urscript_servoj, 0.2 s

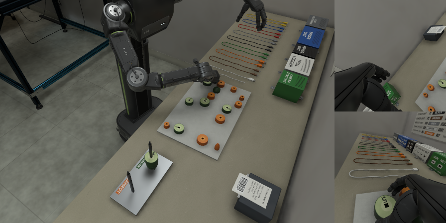R joints 54 21 -67 87 88 -62 -6, 448 66 36, -43 19 -88, 39 92 0, 58, tips 13 3 105, 20 74 105, 6 74 105, -8 34 55, -18 33 50. L joints 134 31 -112 93 95 -71 60, 566 109 371, 0 0 -100, -100 0 0, 81, tips 13 10 103, 18 -89 104, 3 -90 105, -11 -90 102, -24 -88 86. Torso joints 731. Base. Camera 951 -752 828, -47 47 -75, 71 70 0
servoj([0.9454, 0.3644, -1.1761, 1.5189, 1.5362, -1.0801, -0.1109]) # right
rq_move(71) # right
set_thumb([0.013, 0.003, 0.105]) # right
set_index([0.020, 0.074, 0.105]) # right
set_middle([0.006, 0.074, 0.105]) # right
set_ring([-0.008, 0.034, 0.055]) # right
set_little([-0.018, 0.033, 0.050]) # right
servoj([2.3310, 0.5401, -1.9580, 1.6184, 1.6565, -1.2404, 1.0455]) # left
rq_move(0) # left
set_thumb([0.013, 0.010, 0.103]) # left
set_index([0.018, -0.089, 0.104]) # left
set_middle([0.003, -0.090, 0.105]) # left
set_ring([-0.011, -0.090, 0.102]) # left
set_little([-0.024, -0.088, 0.086]) # left
set_torso([0.731])
set_base([0.000, 0.000, 0.0000])

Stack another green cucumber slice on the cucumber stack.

servoj([0.9292, 0.3598, -1.1798, 1.4992, 1.5314, -1.0682, -0.1339]) # right
rq_move(96) # right
set_thumb([0.013, 0.007, 0.105]) # right
set_index([0.020, 0.069, 0.105]) # right
set_middle([0.006, 0.069, 0.105]) # right
set_little([-0.018, 0.033, 0.049]) # right
set_base([0.000, 0.000, -0.0002])
